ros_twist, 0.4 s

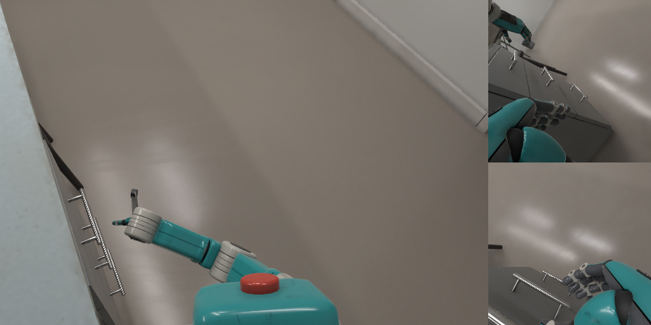R 495 -293 52, 86 0 -51, -46 -46 -76, 36, tips 10 8 82, 14 54 83, 3 54 83, -8 54 80, -19 56 72. L 272 -40 -11, 0 0 -100, -70 72 0, 63, tips 10 8 81, 14 -69 82, 3 -70 83, -8 -70 80, -19 -69 68. Camera 160 76 906, 11 -60 -79, -95 -29 8

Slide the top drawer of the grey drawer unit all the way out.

right_twist: {linear: {x: 0.087, y: 0.028, z: -0.030}, angular: {x: 0.01, y: -0.02, z: 0.00}}
right_gripper: {position: 0.036}
right_thumb: {thumb_x: 0.000, thumb_y: 0.000, thumb_z: 0.000}
right_index: {index_x: 0.000, index_y: 0.000, index_z: 0.000}
right_middle: {middle_x: 0.000, middle_y: 0.000, middle_z: 0.000}
right_ring: {ring_x: 0.000, ring_y: 0.000, ring_z: 0.000}
right_little: {little_x: 0.000, little_y: 0.000, little_z: 0.000}
left_twist: {linear: {x: 0.000, y: 0.000, z: 0.000}, angular: {x: 0.00, y: 0.00, z: 0.00}}
left_gripper: {position: 0.063}
left_thumb: {thumb_x: 0.000, thumb_y: 0.000, thumb_z: 0.000}
left_index: {index_x: 0.000, index_y: 0.000, index_z: 0.000}
left_middle: {middle_x: 0.000, middle_y: 0.000, middle_z: 0.000}
left_ring: {ring_x: 0.000, ring_y: 0.000, ring_z: 0.000}
left_little: {little_x: 0.000, little_y: 0.000, little_z: 0.000}
